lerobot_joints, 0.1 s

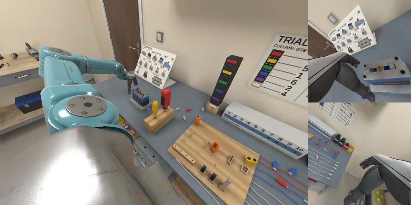R joints 117 93 -73 115 -88 92 -158, 369 -449 405, 0 0 -100, 100 0 0, 96, tips 15 -12 123, 21 106 124, 4 106 125. L joints 74 105 -98 76 92 -26 20, 297 756 125, 5 -1 -100, -73 -69 -3, 96, tips 15 9 124, 21 -103 125, 5 -100 127. Torso joints 378. Base. Head 61 40. Camera 87 74 584, 37 67 -65, 87 -49 0
{"right_j1.pos": 117.1, "right_j2.pos": 92.7, "right_j3.pos": -73.3, "right_j4.pos": 115.0, "right_j5.pos": -88.4, "right_j6.pos": 91.9, "right_j7.pos": -157.6, "right_grip.pos": 100, "right_thumb_x.pos": 15.0, "right_thumb_y.pos": -12.0, "right_thumb_z.pos": 123.1, "right_index_x.pos": 21.2, "right_index_y.pos": 105.6, "right_index_z.pos": 124.2, "right_middle_x.pos": 4.0, "right_middle_y.pos": 106.3, "right_middle_z.pos": 125.3, "left_j1.pos": 74.0, "left_j2.pos": 104.6, "left_j3.pos": -98.3, "left_j4.pos": 75.7, "left_j5.pos": 91.8, "left_j6.pos": -26.4, "left_j7.pos": 20.2, "left_grip.pos": 100, "left_thumb_x.pos": 15.5, "left_thumb_y.pos": 9.4, "left_thumb_z.pos": 123.9, "left_index_x.pos": 21.3, "left_index_y.pos": -102.7, "left_index_z.pos": 125.3, "left_middle_x.pos": 4.6, "left_middle_y.pos": -99.9, "left_middle_z.pos": 127.3, "t1.pos": 378.1, "forward.pos": 0.0, "left.pos": 0.0, "turn_left.pos": 0.0, "pan.pos": 60.8, "tilt.pos": 40.4}

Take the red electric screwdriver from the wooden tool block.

{"right_j1.pos": 117.1, "right_j2.pos": 92.7, "right_j3.pos": -73.3, "right_j4.pos": 115.0, "right_j5.pos": -88.4, "right_j6.pos": 91.9, "right_j7.pos": -157.6, "right_grip.pos": 100, "right_thumb_x.pos": 15.0, "right_thumb_y.pos": -12.0, "right_thumb_z.pos": 123.1, "right_index_x.pos": 21.2, "right_index_y.pos": 105.6, "right_index_z.pos": 124.3, "right_middle_x.pos": 4.0, "right_middle_y.pos": 106.3, "right_middle_z.pos": 125.3, "left_j1.pos": 74.0, "left_j2.pos": 104.6, "left_j3.pos": -98.3, "left_j4.pos": 75.7, "left_j5.pos": 91.8, "left_j6.pos": -26.4, "left_j7.pos": 20.2, "left_grip.pos": 100, "left_thumb_x.pos": 15.6, "left_thumb_y.pos": 11.8, "left_thumb_z.pos": 123.7, "left_index_x.pos": 20.9, "left_index_y.pos": -105.7, "left_index_z.pos": 124.7, "left_middle_x.pos": 4.6, "left_middle_y.pos": -106.3, "left_middle_z.pos": 125.6, "t1.pos": 378.1, "forward.pos": 0.0, "left.pos": 0.0, "turn_left.pos": 0.0, "pan.pos": 60.8, "tilt.pos": 40.4}
